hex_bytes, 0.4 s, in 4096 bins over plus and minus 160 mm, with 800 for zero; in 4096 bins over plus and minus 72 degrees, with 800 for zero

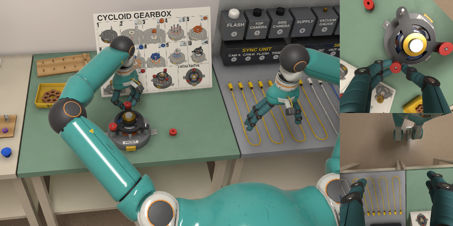R 333 875 817, 0 100 0, -99 0 -13, 126, tips 0 -75 146, 12 74 147, -12 74 147. L -107 989 993, 2 100 3, -75 3 -66, 19, tips 0 19 146, 12 -17 147, -12 -18 147. Base. Camera 1081, 3 72 69, 100 -4 0

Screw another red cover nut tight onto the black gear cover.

8008008008008008000008008008008008008008008008007F78028078028048A8FD880074779E80088B7B98008917BC800800800
